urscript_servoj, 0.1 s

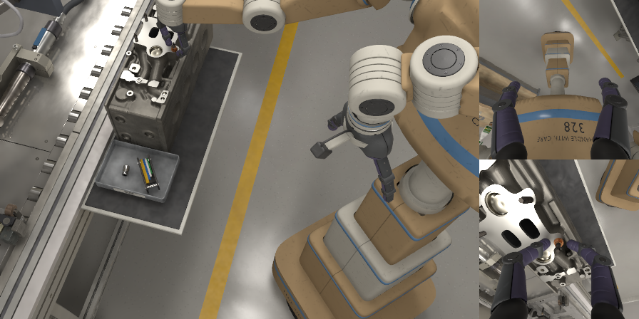R joints 51 32 14 37 80 -97 145, 376 -630 1103, 4 -4 -100, -21 98 -5, 26, tips 0 -23 146, 0 20 146. L joints 151 -18 -134 74 -12 80 -53, 314 -24 1416, -18 0 -98, 0 -100 0, 126, tips 0 75 146, 0 -74 147. Torso joints 761. Camera 681 193 2117, -25 -39 -88, -86 50 2
servoj([0.8881, 0.5585, 0.2528, 0.6516, 1.3925, -1.6938, 2.5252]) # right
rq_move(202) # right
set_thumb([0.000, -0.023, 0.146]) # right
set_index([0.000, 0.020, 0.146]) # right
servoj([2.6275, -0.3096, -2.3348, 1.2970, -0.2061, 1.3902, -0.9235]) # left
rq_move(0) # left
set_thumb([0.000, 0.075, 0.146]) # left
set_index([0.000, -0.074, 0.147]) # left
set_torso([0.761])

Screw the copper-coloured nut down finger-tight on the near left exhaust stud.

servoj([0.8796, 0.5608, 0.2447, 0.6622, 1.3801, -1.7059, 2.4848]) # right
rq_move(200) # right
set_thumb([0.000, -0.022, 0.146]) # right
set_index([0.000, 0.021, 0.147]) # right
servoj([2.6280, -0.3095, -2.3342, 1.2979, -0.2063, 1.3896, -0.9233]) # left
